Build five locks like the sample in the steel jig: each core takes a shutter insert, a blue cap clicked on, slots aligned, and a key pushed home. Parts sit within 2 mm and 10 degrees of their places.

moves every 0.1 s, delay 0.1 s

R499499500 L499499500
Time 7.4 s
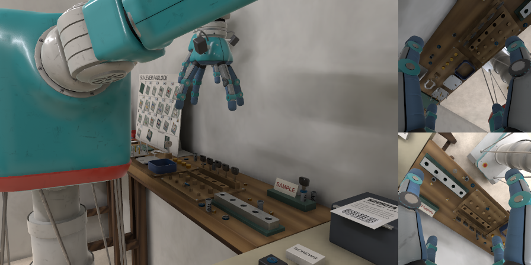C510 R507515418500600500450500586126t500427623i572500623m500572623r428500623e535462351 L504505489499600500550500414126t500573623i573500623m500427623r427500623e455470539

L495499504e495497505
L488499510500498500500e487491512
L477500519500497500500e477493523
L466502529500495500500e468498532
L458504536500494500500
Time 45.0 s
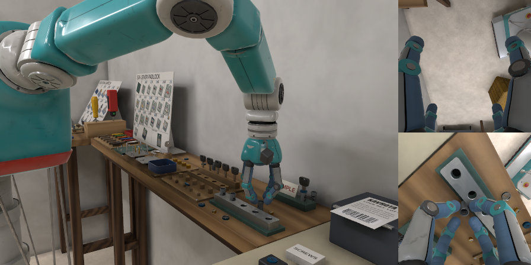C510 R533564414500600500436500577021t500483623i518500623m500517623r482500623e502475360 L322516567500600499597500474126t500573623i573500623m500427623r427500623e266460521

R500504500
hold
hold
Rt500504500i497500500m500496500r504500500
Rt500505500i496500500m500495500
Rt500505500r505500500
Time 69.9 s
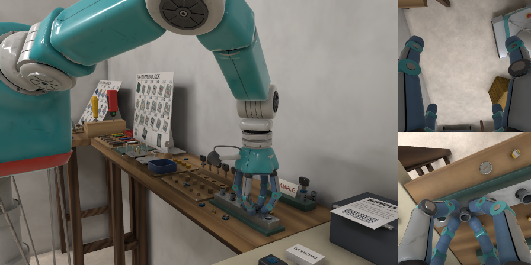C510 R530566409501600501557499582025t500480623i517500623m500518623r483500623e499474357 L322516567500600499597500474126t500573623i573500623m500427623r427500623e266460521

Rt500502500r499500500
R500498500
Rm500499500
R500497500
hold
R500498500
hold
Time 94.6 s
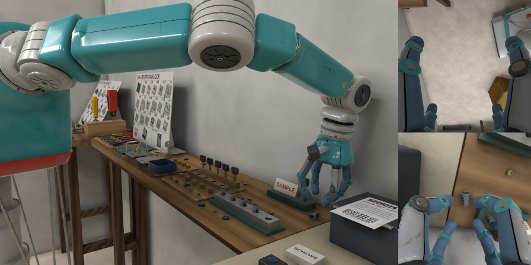C510 R564561412487599511497488599036t500473623i524500623m500522623r476500623e510485374 L322516567500600499597500474126t500573623i573500623m500427623r427500623e266460521

Rt500505500i495500500m500495500r505500500
Rt500505500i495500500m500495500r505500500
R498499499t500505500i495500500m500495500r505500500
R493501497t500505500i495500500m500495500r505500500
R490505495501501500500t500505500i495500500m500494500r505500500
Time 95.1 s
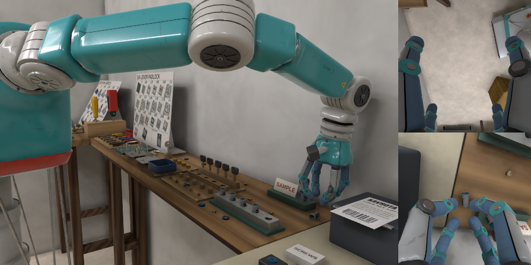C510 R563561412487599511497488599022t500480623i517500623m500515623r483500623e510485373 L322516567500600499597500474126t500573623i573500623m500427623r427500623e266460521

R492510498t500505500i494500500m500494500r505500500
R497514502500501500500t500505500i494500500m500495500r506500500
R504513507500501500500t500505500i494500500r506500500
R508509507t500505500
R505506505t500505500
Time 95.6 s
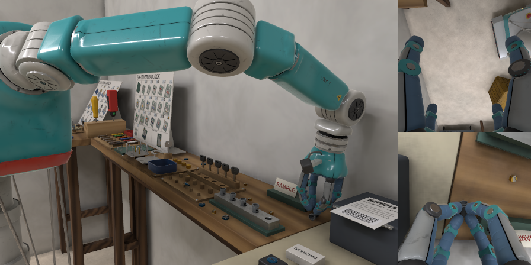C510 R563568414487598512499488599008t500488623i510500624m500509624r490500624e511488375 L322516567500600499597500474126t500573623i573500623m500427623r427500623e266460521

R501503501t500503498i494500497m500495497r506500497
R500500500t500501500i500500499m500499500r501500500
Rt500502500
Rt500501500i498500499m500498499r502500499
Rt500505498i492500496m500492496r507500496
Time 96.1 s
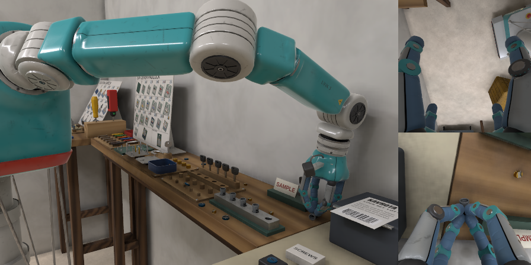C510 R563569414488598512499488599005t500491623i509500623m500509624r492500623e511489376 L322516567500600499597500474126t500573623i573500623m500427623r427500623e266460521

R499500500500501500500t500506497i490500495m500490494r509500495
R499500499500503500500t500500501i501500500m500501500r499500500
R499499499500506500500i502500501r498500501
R500499500500499500500
hold
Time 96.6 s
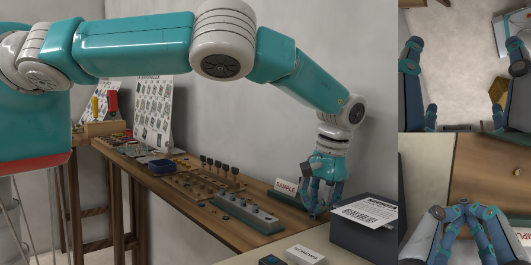C510 R563569414488598513502488599004t500491623i509500623m500509623r491500623e511489375 L322516567500600499597500474126t500573623i573500623m500427623r427500623e266460521

hold
hold
Rt500500499
R499499500500501500500
R499499500500503500500
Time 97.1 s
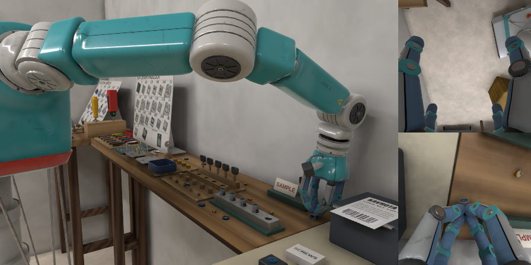C510 R563569414488598512500488599005t500491623i509500623m500509623r491500623e511489376 L322516567500600499597500474126t500573623i573500623m500427623r427500623e266460521

R499499500500507500500
R498499499500512500500
R498499499500516499500t500501500
R497499499500518499500m500499500
R498499499500518500500t500500501
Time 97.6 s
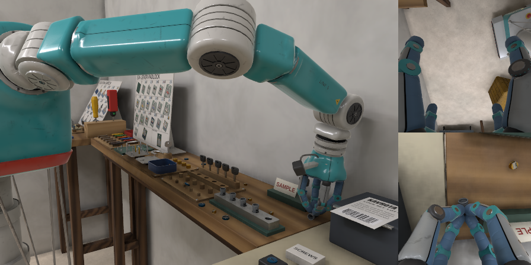C510 R562569414492599515523488597004t500492623i509500623m500509623r491500623e510487373 L322516567500600499597500474126t500573623i573500623m500427623r427500623e266460521

R498500500500518500500t500500501
R498499500500518500500
R497500500500517500500
R497500500500514500500
R498500499501510500500
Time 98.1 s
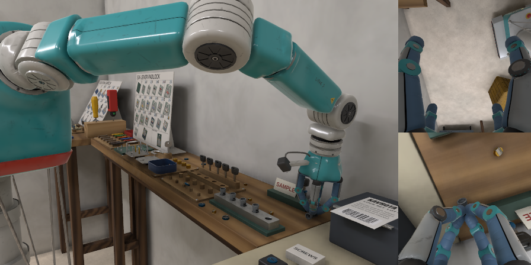C510 R562568414496599516552488585003t500493623i509500623m500509623r491500623e509485370 L322516567500600499597500474126t500573623i573500623m500427623r427500623e266460521

R499501499501506500500t500498501
R499501500500503500500
R499499500t500497501
R500497499
R500493498t500497501
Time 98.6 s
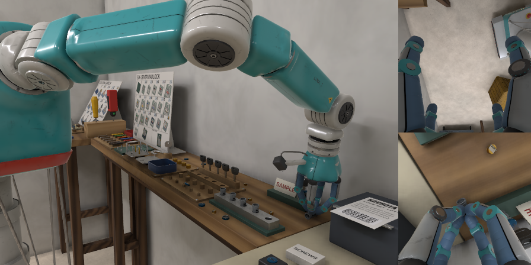C510 R561568414497599517557488581004t500492623i509500623m500509623r491500623e509485369 L322516567500600499597500474126t500573623i573500623m500427623r427500623e266460521

R501484497
R501480497t500501500
R500482497
R500487498
R500492499
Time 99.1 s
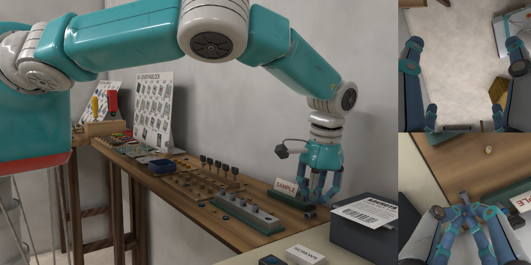C510 R562561412497599517556488582005t500491624i509500623m500509623r491500623e507482367 L322516567500600499597500474126t500573623i573500623m500427623r427500623e266460521

hold
R500498500
hold
R500500500500499500500
R499502501499497500500
R499504502498494499500
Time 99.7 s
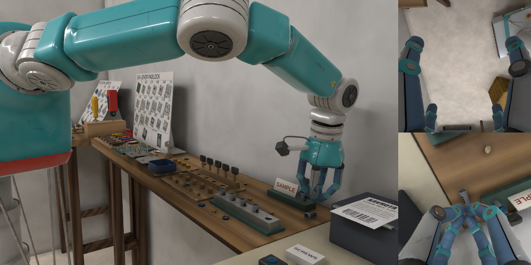C510 R562561413497599516555488583004t500491624i509500623m500509623r491500623e507482368 L322516567500600499597500474126t500573623i573500623m500427623r427500623e266460521

R499506503496489498500
R499507503495485498500e505502510
R499507503494484499500
R499507503495486499500
R498509502496489499500
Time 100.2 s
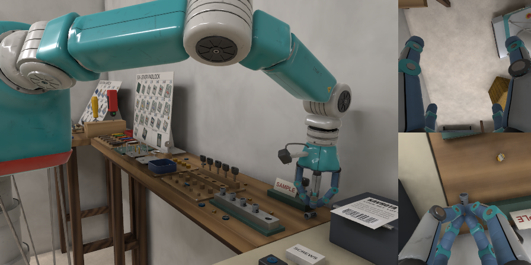C510 R561566414497600507533494594004t500491624i509500623m500509623r491500623e509484372 L322516567500600499597500474126t500573623i573500623m500427623r427500623e266460521

R498508502498493499500
R499506501
hold
R500500500
hold
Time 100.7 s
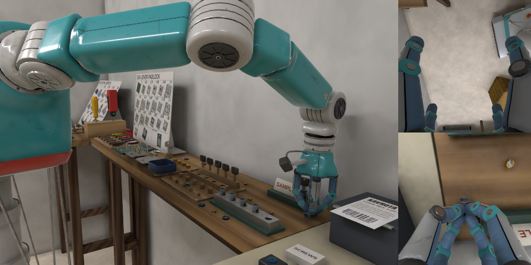C510 R561569415497600505527496596004t500491624i509500623m500509623r491500623e510485373 L322516567500600499597500474126t500573623i573500623m500427623r427500623e266460521

Rt500500499
Ri499500500
R499500500500501500500
R499499499500504500500
R499499499500508500500
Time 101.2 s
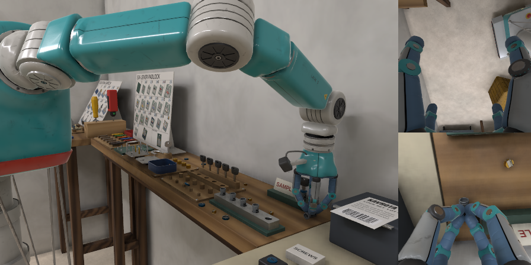C510 R561569415497600505529496596005t500491623i509500623m500509623r491500623e510485373 L322516567500600499597500474126t500573623i573500623m500427623r427500623e266460521

R499499499500512500500t500501500
R498499500499516500500
R498500500500518500500
R499500500500519500500
R499500499500518500500
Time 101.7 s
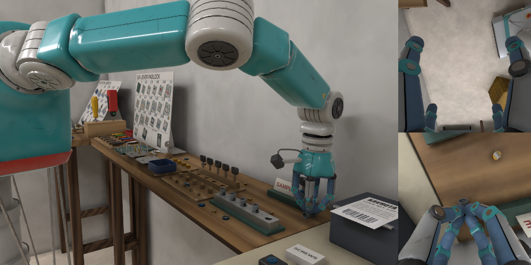C510 R560569415498600505555496583004t500492623i509500623m500509623r491500623e510485373 L322516567500600499597500474126t500573623i573500623m500427623r427500623e266460521

R498500499500515500500t500500501
R498500499500511500500
R499500499500507500500t500499501m500499499
hold
R499500500
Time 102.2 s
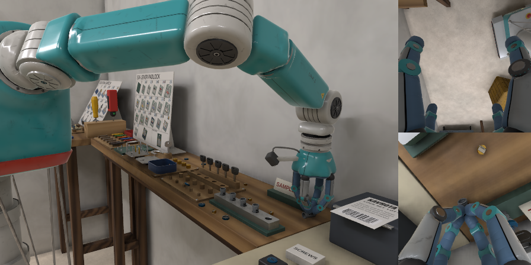C510 R560568415499600505569496572003t500492623i509500623m500509623r491500623e509484372 L322516567500600499597500474126t500573623i573500623m500427623r427500623e266460521

R499498500t500498501
R499492500
R500484499
R500480499
R500481499t500500499
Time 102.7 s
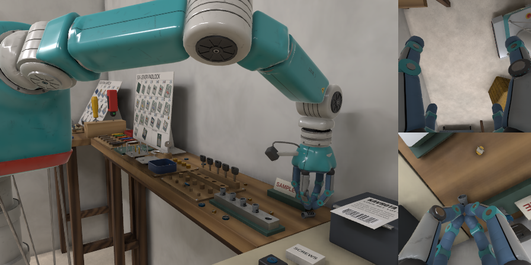C510 R560564414499600505569497572004t500491624i509500623m500509623r491500623e509482370 L322516567500600499597500474126t500573623i573500623m500427623r427500623e266460521

R500486499
hold
hold
hold
R498498499500497498500t500493500i508500500m500508500r492500500
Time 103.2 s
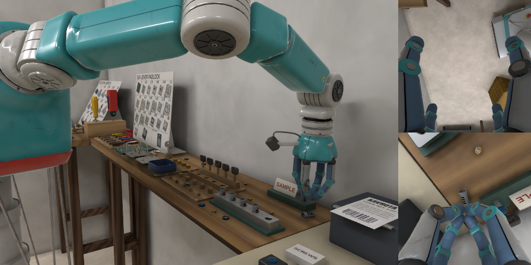C510 R560561414499600505569497573005t500491623i509500623m500509623r491500623e508481370 L322516567500600499597500474126t500573623i573500623m500427623r427500623e266460521

R495498499501491495500t500488500i513500500m500513500r487500500
R492498498501482490500r488500500
R491498498501474486500i508500500
R491497498499470484500
R491497498498469483500
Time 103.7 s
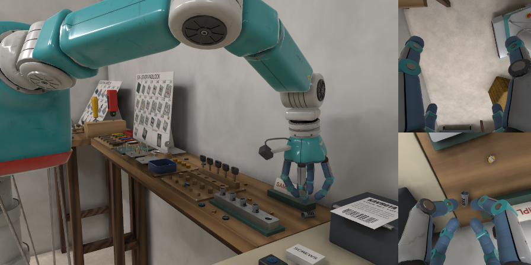C510 R557560413517598509537486592029t500479623i521500623m500521623r479500623e503477362 L322516567500600499597500474126t500573623i573500623m500427623r427500623e266460521

R491498498496468482500
R490498498494469481500
R490499498493471481500
R491499499491471481500
R491498499489472481500
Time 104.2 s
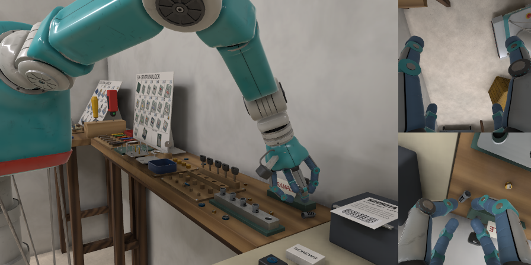C510 R552560413544589514478495597029t500479623i521500623m500522623r478500623e498472355 L322516567500600499597500474126t500573623i573500623m500427623r427500623e266460521

R491498498488473481500
R491499497486474480500
R491499497485475479500
R491498499484476479500
R492498500484478480500
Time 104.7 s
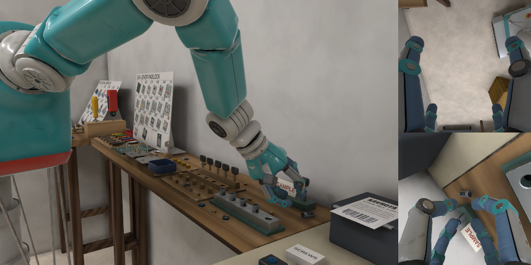C510 R548560412566572519442534574029t500479623i521500623m500522623r478500623e495471352 L322516567500600499597500474126t500573623i573500623m500427623r427500623e266460521

R494498500486483484500
R496498499490489489500
R498499499495495494500
hold
R500498500
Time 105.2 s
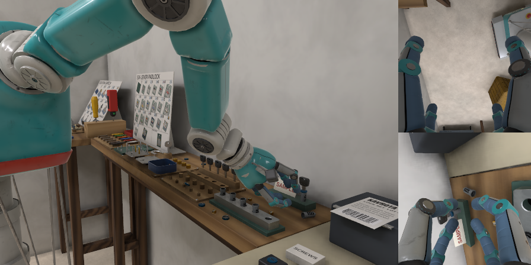C510 R547560411575563521438555556029t500479623i521500623m500522623r478500623e496473353 L322516567500600499597500474126t500573623i573500623m500427623r427500623e266460521

hold
R501499500
R504502500
R509506501501500499500
R517513503501499498500
R524519504501499497500
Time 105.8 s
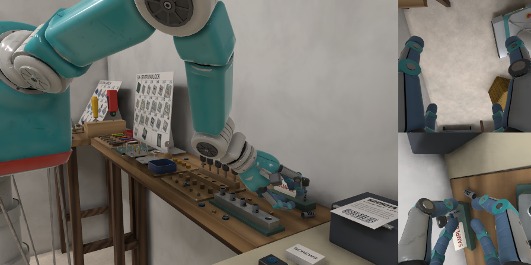C510 R552564412576561522439556556029t500479623i521500623m500522623r478500623e499476355 L322516567500600499597500474126t500573623i573500623m500427623r427500623e266460521

R523518504501499497500
R517513503
R509507502
R505502501
R502501500
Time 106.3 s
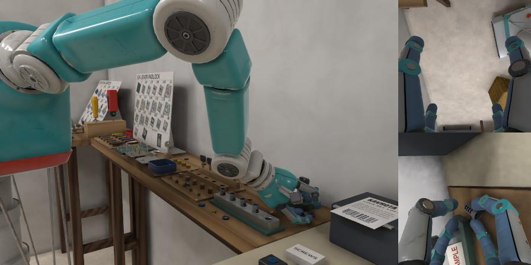C510 R559569414577559523440557556028t500479623i521500623m500521623r478500623e502482358 L322516567500600499597500474126t500573623i573500623m500427623r427500623e266460521

R501502500t500504500i496500500m500497501r504500500
R500503500t500505500i495500500m500497501r505500500
Rm500497501r505500500
R500503499t500505500i496500500m500496500r506500500
Rt500505500i495500500m500496500r506500500
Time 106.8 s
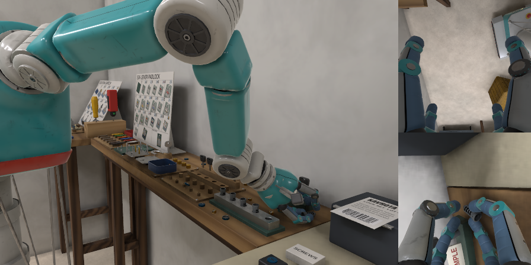C510 R559570414577559523440557556019t500484623i516500623m500516623r483500623e503483359 L322516567500600499597500474126t500573623i573500623m500427623r427500623e266460521

Ri501500500m500501500r506500500
Rt500505500r506500500
Rt500505500r506500500
Rt500505500r506500499
R500502499t500505500r506500499
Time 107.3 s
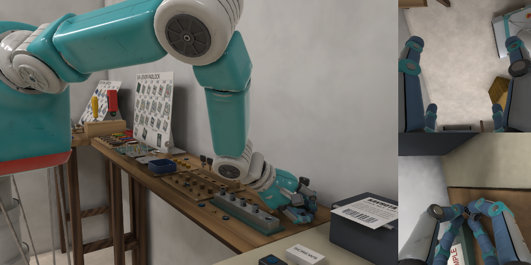C510 R559570414577559523440557556011t500491623i516500623m500515623r491500624e503483359 L322516567500600499597500474126t500573623i573500623m500427623r427500623e266460521

Rt500505500r506500499
Ri501500500m500501500r504500499
Rt500503497i495500498m500496498r506500496
R500501499t500507494i490500495m500490495r512500492
R498498499t500511492i484500492m500484492r518500488
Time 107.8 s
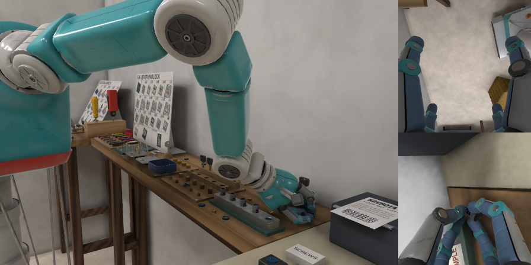C510 R559570414577559523440557556007t500494623i515500622m500515622r494500623e503483359 L322516567500600499597500474126t500573623i573500623m500427623r427500623e266460521

R496494497501501506500t500511493i483500491m500484492r518500488
R493489493504504517500r517500489
R491487491506505524500
R491489493506505523500i485500492
R494493494504505520500m500485492
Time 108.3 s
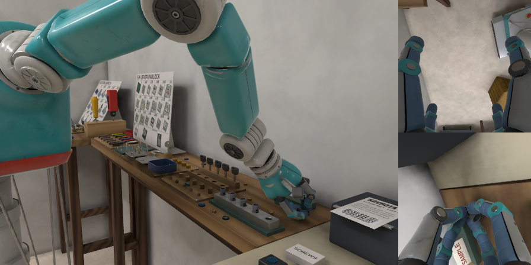C510 R555567411558578524430533563005t500494622i514500622m500513622r495500622e498475355 L322516567500600499597500474126t500573623i573500623m500427623r427500623e266460521

R495494494503505518500 L500499500
R494494494503505518500
R493494494503505519500
R493494494502506520500
R493495494502506520500
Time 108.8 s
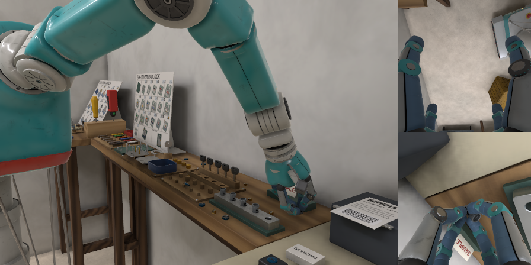C510 R551564408528593524430503572005t500494622i514500622m500513622r495500622e496472353 L322516567500600499597500474126t500573623i573500623m500427623r427500623e266460521

R491495492501508525500
R489494490501510531500
R487493490500511535500
R487492491499511536500
R487492491497511536500
